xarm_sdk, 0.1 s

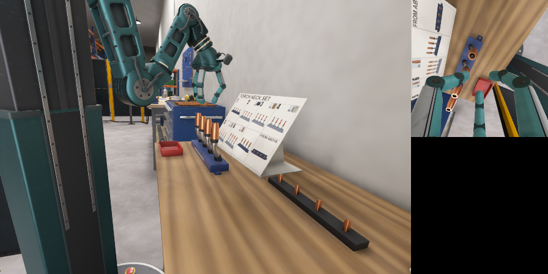R 243 260 247, 0 0 -100, -85 -53 0, 44, tips 0 -31 153, 26 15 153, -26 15 153. Base. Camera 461 -341 283, -32 91 -26, 94 34 4
arm.set_servo_cartesian([243.1, 259.9, 247.1, 179.8, 0.1, -58.0])
arm.set_gripper_position(253)
arm.move_thumb(0.0, -30.6, 152.6)
arm.move_index(26.1, 15.1, 152.6)
arm.move_middle(-26.2, 15.1, 152.6)
base.move(0.0, 0.0, 0.0)

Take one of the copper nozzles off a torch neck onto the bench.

arm.set_servo_cartesian([241.3, 259.8, 247.5, 179.9, 0.1, -58.0])
arm.set_gripper_position(256)
arm.move_index(26.7, 14.8, 152.7)
arm.move_middle(-26.7, 14.8, 152.7)
base.move(34.0, 0.0, 0.0)
